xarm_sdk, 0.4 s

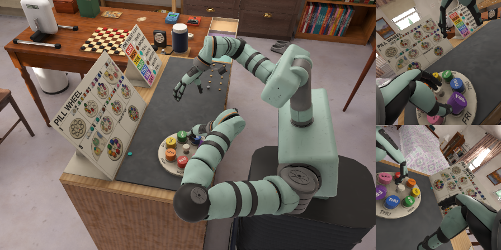R 503 -124 170, 0 0 -100, 79 62 0, 81, tips 13 -11 103, 18 88 104, 3 89 105. L 422 26 100, -3 -28 -96, -100 7 1, 45, tips 13 -11 105, 18 -69 106, 3 -68 105. Camera 325 713 881, 15 -68 -72, -98 -22 1
right.set_servo_cartesian([503.0, -123.8, 169.9, 179.9, 0.0, 128.2])
right.set_gripper_position(850)
right.move_thumb(12.7, -10.5, 102.9)
right.move_index(18.3, 88.5, 104.5)
right.move_middle(3.2, 89.3, 105.4)
left.set_servo_cartesian([421.6, 26.1, 99.7, 179.5, -16.1, -93.7])
left.set_gripper_position(477)
left.move_thumb(12.6, -10.6, 104.7)
left.move_index(18.2, -68.5, 105.6)
left.move_middle(3.2, -68.3, 105.2)

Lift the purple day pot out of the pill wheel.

right.set_servo_cartesian([503.0, -123.6, 169.9, 179.9, 0.0, 128.2])
right.move_thumb(12.9, -11.2, 102.8)
right.move_index(18.2, 88.7, 104.6)
right.move_middle(3.2, 88.9, 105.3)
left.set_servo_cartesian([414.1, 13.4, 84.7, 179.5, -17.3, -94.1])
left.set_gripper_position(481)
left.move_thumb(12.7, -9.9, 104.7)
left.move_index(18.2, -68.7, 105.6)
left.move_middle(3.2, -68.7, 106.0)
